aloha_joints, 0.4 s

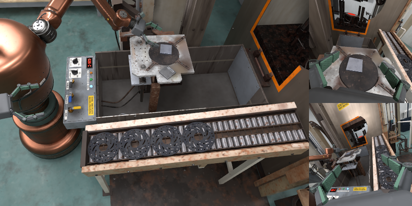R joints 41 41 11 142 -101 73 17, 441 -54 1140, 51 84 -17, 84 -53 -10, 138. L joints 98 129 -115 121 15 -35 -86, 554 714 1024, 78 46 -43, 50 -87 -3, 138. Torso joints 280. Camera 1119 -221 2081, -25 44 -86, 79 60 8
[1.712, 2.243, -1.998, 2.110, 0.266, -0.605, -1.493, 1.00, 0.723, 0.710, 0.198, 2.472, -1.756, 1.273, 0.297, 1.00, 0.280]

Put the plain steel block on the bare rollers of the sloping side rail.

[1.790, 2.256, -2.090, 2.134, 0.291, -0.656, -1.503, 1.00, 0.724, 0.710, 0.198, 2.472, -1.756, 1.273, 0.297, 1.00, 0.280]
